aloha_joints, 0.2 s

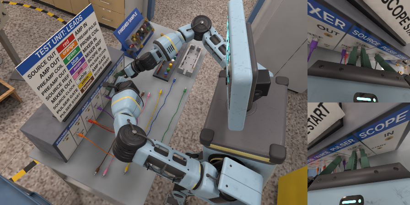R joints 126 35 -123 99 -132 36 -78, 650 -151 1024, 72 24 -65, 0 -94 -34, 13. L joints 119 7 -114 81 -130 45 -69, 651 -60 1023, 72 -29 -63, -2 -91 41, 13. Torso joints 468. Base. Camera 256 506 1895, 14 -55 -82, -92 -38 10
[2.069, 0.118, -1.983, 1.412, -2.270, 0.779, -1.210, 0.12, 2.200, 0.610, -2.144, 1.722, -2.297, 0.636, -1.364, 0.12, 0.468, 0.000, 0.000, 0.000]

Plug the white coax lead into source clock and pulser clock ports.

[2.071, 0.120, -1.984, 1.417, -2.267, 0.786, -1.208, 0.00, 2.199, 0.608, -2.144, 1.719, -2.297, 0.637, -1.363, 0.00, 0.468, 0.000, 0.000, 0.000]
